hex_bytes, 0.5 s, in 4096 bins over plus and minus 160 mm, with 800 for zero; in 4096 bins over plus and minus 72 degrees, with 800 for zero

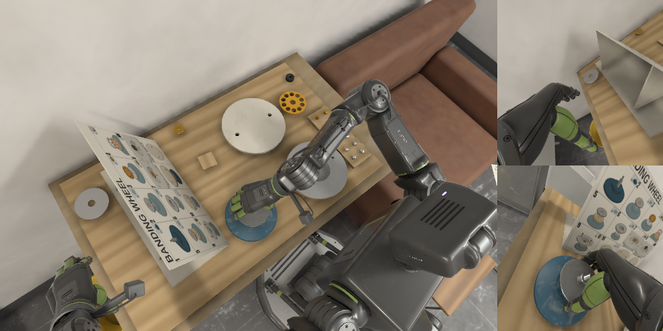R 77 834 227, -2 100 1, -96 -1 -28, 87, tips 16 -4 124, 21 99 125, 4 97 126, -13 93 122, -28 94 107. L -258 685 24, 1 100 1, 64 0 -77, 96, tips 15 12 123, 21 -106 124, 4 -106 125, -13 -107 122, -28 -104 102. Base. Camera 904, 7 91 41, 100 -8 0

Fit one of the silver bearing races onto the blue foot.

7FA7FC86C7F67F88003F77E07F97F7800800800800800800800800800800800800800800800800800800000800800800800800800800800800800800800800800800800800800
